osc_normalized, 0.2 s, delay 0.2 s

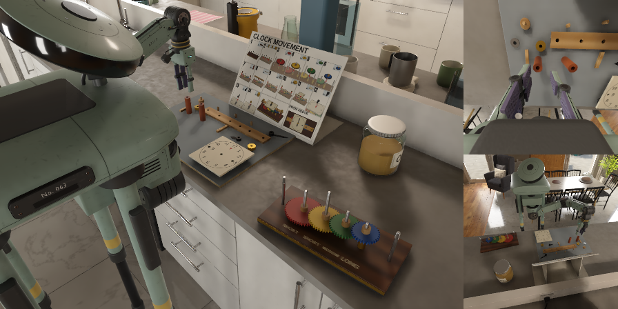R 596 386 131, 0 -1 -100, 7 -100 1, 35. Base. Camera -66 -660 719, 51 62 -60, 75 -66 -5

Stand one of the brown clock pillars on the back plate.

[-0.001, 0.000, -0.023, 0.000, 0.000, 0.000, 0.41, 0.000, 0.000, 0.000]
